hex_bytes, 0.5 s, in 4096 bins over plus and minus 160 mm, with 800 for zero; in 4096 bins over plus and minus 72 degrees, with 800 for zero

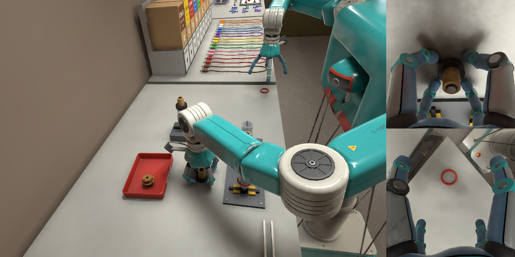R 273 468 927, 0 100 0, -20 0 -98, 126, tips 0 -73 123, 72 0 123, 0 72 123, -72 0 123. L -29 552 454, 0 100 0, -53 0 85, 51, tips 0 33 123, 31 0 122, 0 -32 122, -31 0 122. Base. Camera 564, -6 63 78, 99 10 0

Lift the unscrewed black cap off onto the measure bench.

8008008008008008000008008008008008008008008008008008008007FD7FC8018008008009A78007B17F87AA8007F280085D7F185A8007F1800800800
